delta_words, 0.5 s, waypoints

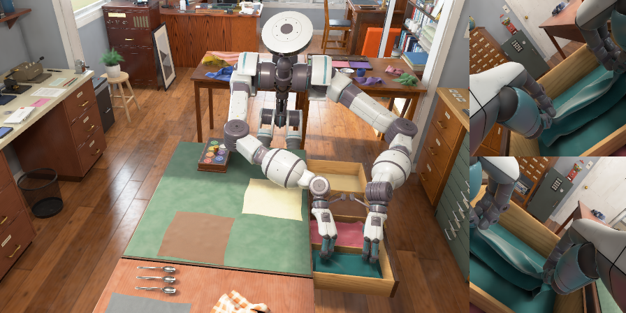R 350 1096 992, -4 97 -23, -1 -23 -97, 0, tips 22 57 150, 25 74 154, 6 65 151. L 507 1094 972, -3 97 -24, 25 24 94, 0, tips 17 -56 150, 31 -66 153, 5 -70 153. Base. Camera 1849, 0 55 84, 100 0 0

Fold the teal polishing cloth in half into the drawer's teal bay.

R right 3 down 17 away 25 tipaway 0t505526487i504474489m501496498 L right 3 down 18 away 24 tipaway 0t509472486i498518491m501510495 B500500500
